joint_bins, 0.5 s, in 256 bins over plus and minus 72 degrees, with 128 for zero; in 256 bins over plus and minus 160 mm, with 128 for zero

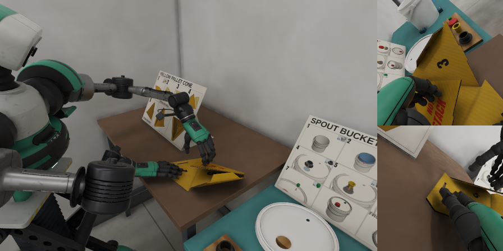R joints 82 -3 -120 105 -166 85 -65, 361 151 782, 28 7 -96, 92 25 29, 27, tips 56 104 74, 26 141 99, 4 152 104, -18 143 100, -40 122 85. L joints 66 57 -64 105 79 -56 -9, 516 155 897, 0 0 -100, -63 78 0, 86, tips 15 4 124, 21 -97 125, 4 -97 125, -12 -97 122, -28 -98 106. Torso joints 248. Base. Camera 483 -536 1392, 1 89 -46, 100 -4 -4

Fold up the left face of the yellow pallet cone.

128 128 128 128 128 128 128 32 128 128 128 128 129 128 129 129 127 128 129 127 128 128 128 123 118 127 112 141 128 93 228 128 128 128 128 128 128 128 128 128 128 128 128 128 128 128 128 128 128 128
